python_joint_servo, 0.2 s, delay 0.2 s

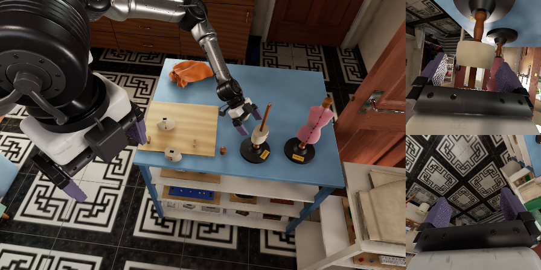R joints 114 20 -80 63 103 -115 48, 587 -136 729, 0 0 -100, 0 100 0, 94. L joints 40 63 -75 86 13 -21 69, 558 454 165, 75 -3 -66, 5 100 0, 94. Torso joints 588. Base. Camera 792 -199 1029, -34 46 -82, 80 60 1
right.servo_j([1.982, 0.346, -1.400, 1.101, 1.798, -2.013, 0.840])
right.gripper.move(0.094)
left.servo_j([0.692, 1.097, -1.310, 1.500, 0.227, -0.374, 1.213])
left.gripper.move(0.094)
torso.move(0.588)
base.move(0.000, 0.000, 0.000)

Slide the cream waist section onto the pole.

left.servo_j([0.866, 1.169, -1.530, 1.754, 0.603, -0.556, 0.914])
left.gripper.move(0.082)
